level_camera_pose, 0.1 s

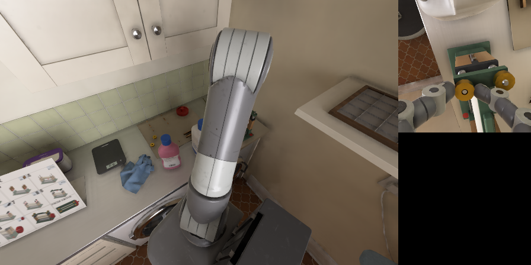R 163 638 616, -2 100 6, -29 -6 95, 23, tips 0 -24 176, 30 124 158, 0 22 178, -30 124 158. Base. Head -49 49. Camera 861, 0 76 65, 100 0 0
R541659404498600506471494595023t500500500i500500500m500500500r500500500 B500500500 E500500

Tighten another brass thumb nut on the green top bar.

R541659404501600509507491599006t500509496i500492507m500485495r500490508 E501500
